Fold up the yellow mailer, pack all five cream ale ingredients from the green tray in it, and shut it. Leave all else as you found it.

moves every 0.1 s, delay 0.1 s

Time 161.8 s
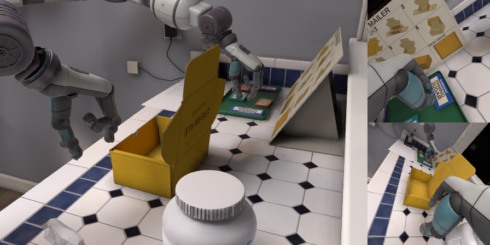C524 R459578401506600506571492570031t521522654i522593654m509554593e336546340 L554603530500600500408500539005t521460653i524424655m509446593e442523609

hold
L500500501
hold
hold
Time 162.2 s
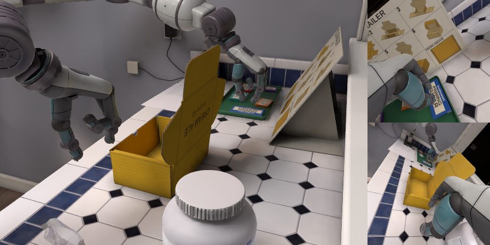C524 R459578401506600506571492570031t521522654i522593654m509554593e336546340 L554604529500600500408500539005t521460653i524424655m509446593e443523609

L501504500e501499499
L501508501e502500498
L501510502e501500498
L502508502e501502498
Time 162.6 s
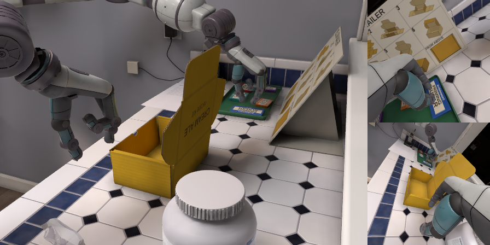C524 R459578400506600506571492570031t521522654i522593654m509554593e336546340 L555606529500600500408500539005t521460653i524424655m509446593e443523608

L501508502
L499509501
L500505499
L500505500
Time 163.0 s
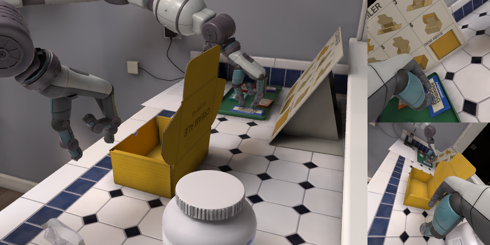C524 R459578401506600506571492570031t521522654i522593654m509554593e336546340 L555609530500600500408500539005t521460653i524424655m509446593e443524608

L498504504
L496501508
L495501511
L496502512
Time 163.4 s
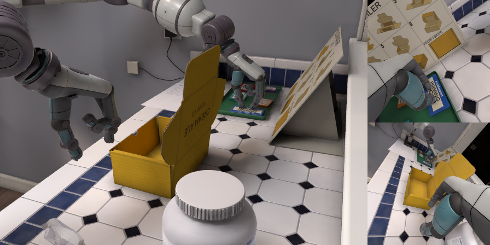C524 R459578400506600506571491570031t521522654i522593654m509554593e336546340 L553610532500600500408500539005t521460653i524424655m509446593e442524610

L496502511
L496501510
L497495506
L499489503
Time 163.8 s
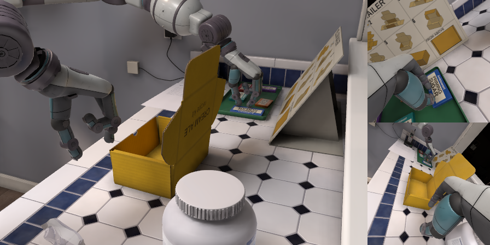C524 R459578400506600506571491570031t521522654i522593654m509554593e336546340 L552610536500600500408500539005t521460653i524424655m509446593e440524613

L500484500
L500484499
L500490499
hold
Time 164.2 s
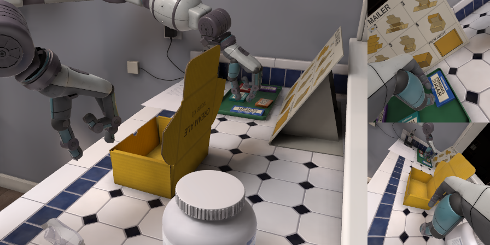C524 R459578401506600506571492570031t521522654i522593654m509554593e336546340 L552604536500600500408500539005t521460653i524424655m509446593e439523614

L500501500
hold
L500500498
L504500486e508497489
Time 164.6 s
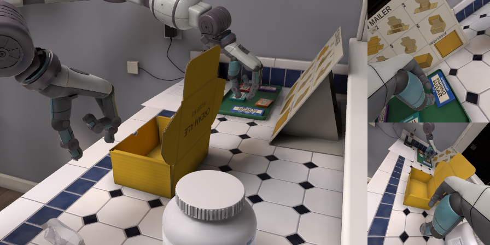C524 R459578401506600506571492570031t521522654i522593654m509554593e336546340 L552604536500600500408500539005t521460653i524424655m509446593e439523614

L508500475e513497481
L507500479e509497485
hold
hold
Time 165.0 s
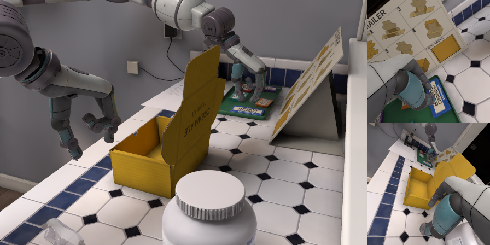C524 R459578400506600506571492570031t521522654i522593654m509554593e336545340 L554604528500600500408500539005t521460653i524424655m509446593e443522608

hold
hold
L500500499
hold
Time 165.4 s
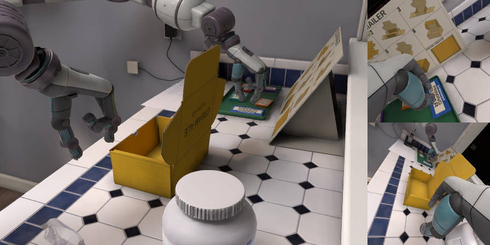C524 R459578401506600506571492570031t521522654i522593654m509554593e336545340 L554603529500600500408500539005t521460653i524424655m509446593e443522608

L500500499
hold
L500499500
hold
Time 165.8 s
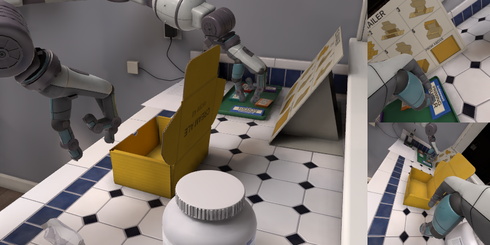C524 R459578400506600506571492570031t521522654i522593654m509554593e336545340 L554604529500600500408500539005t521460653i524424655m509446593e443522608

hold
L500504500
L500508501
L500510502
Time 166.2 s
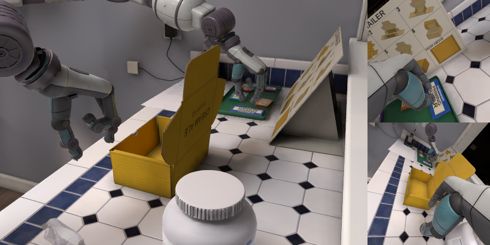C524 R459578400506600506571492570031t521522654i522593654m509554593e336545340 L554606529500600500408500539005t521460653i524424655m509446593e443522608

L501510503
L501508502
L500507500
L500506499
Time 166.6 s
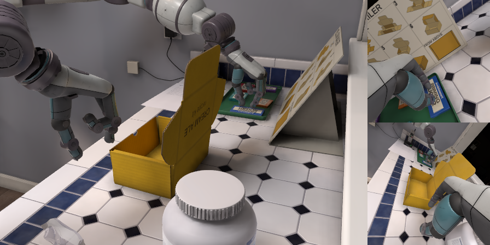C524 R459578401506600506571492570031t521522654i522593654m509554593e336545340 L554609529500600500408500539005t521460653i524424655m509446593e443524608

L500506501
L498503505
L496502508
L496502511
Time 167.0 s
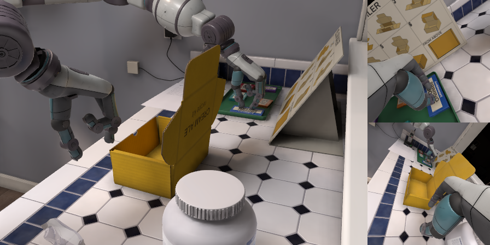C524 R459578400506600506571491570031t521522654i522593654m509554593e336545340 L553610531500600500408500539005t521460653i524424655m509446593e442524609

L496502511
L496502511
L496501510
L497495507
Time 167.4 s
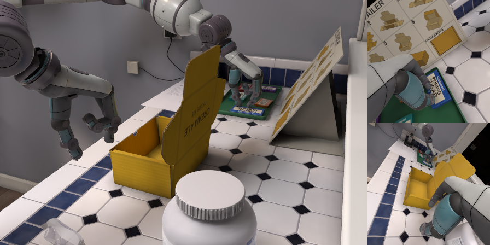C524 R459578400506600506571491570031t521522654i522593654m509554593e336545340 L552610535500600500408500539005t521460653i524424655m509446593e440525612

L499489503
L500484500e499493502
L500485500e498492502
L500490500
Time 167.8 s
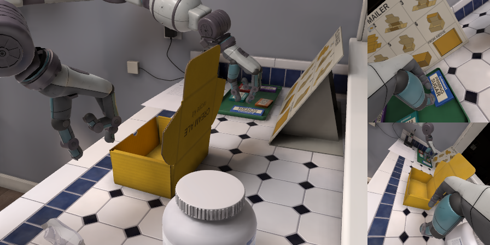C524 R459578401506600506571492570031t521522654i522593654m509554593e336546340 L552605536500600500408500539005t521460653i524424655m509446593e439522614

hold
hold
hold
hold
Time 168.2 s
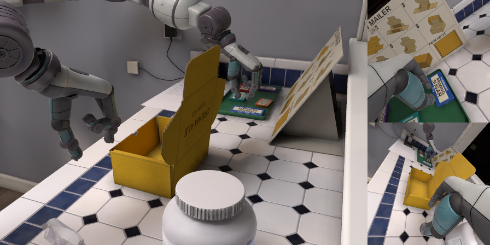C524 R459578400506600506571492570031t521522654i522593654m509554593e336545340 L552604536500600500408500539005t521460653i524424655m509446593e439522614

hold
hold
L499499501
hold
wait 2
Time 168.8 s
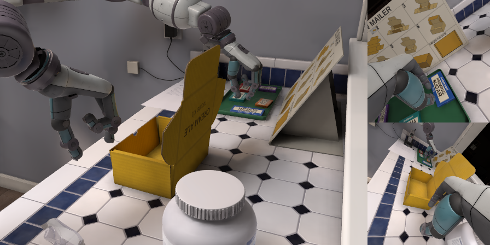C524 R459578401506600506571492570031t521522654i522593654m509554593e336545340 L551603536500600500408500539005t521460653i524424655m509446593e439522614

L505500486
L509500474
L507500478
L503501492
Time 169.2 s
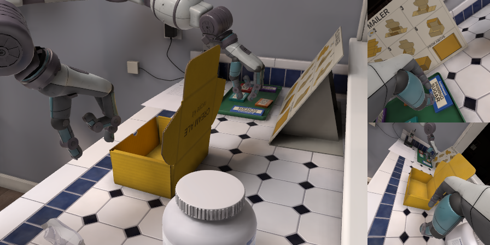C524 R459578400506600506571492570031t521522654i522593654m509554593e336545340 L554603529500600500408500539005t521460653i524424655m509446593e442522609

hold
hold
hold
hold
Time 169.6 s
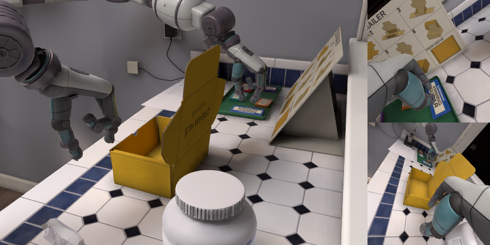C524 R459578401506600506571492570031t521522654i522593654m509554593e336545340 L554603529500600500408500539005t521460653i524424655m509446593e442522609

L501501499
L501501499
L500501500
hold
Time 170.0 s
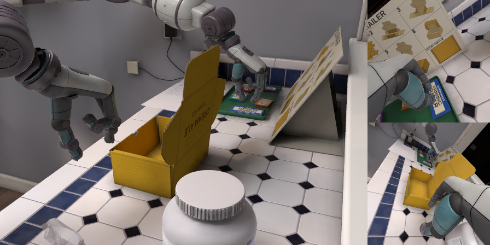C524 R459578400506600506571492570031t521522654i522593654m509554593e336545340 L554604529500600500408500539005t521460653i524424655m509446593e443522608

hold
hold
L500504500
L500508501
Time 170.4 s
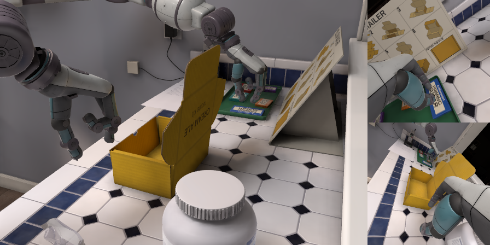C524 R459578400506600506571492570031t521522654i522593654m509554593e336545340 L554604529500600500408500539005t521460653i524424655m509446593e443523609

L500510502
L501509502
L500507501
L500506500
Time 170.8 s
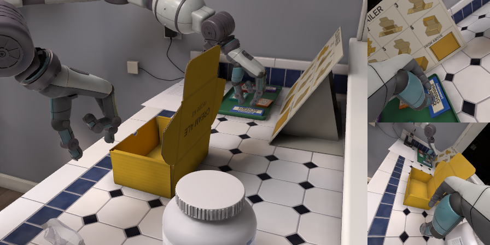C524 R459578401506600506571492570031t521522654i522593654m509554593e336545340 L554608530500600500408500539005t521460653i524424655m509446593e443524608

L500506500
L500506500e502500498
L498504504e499498502
L497501508
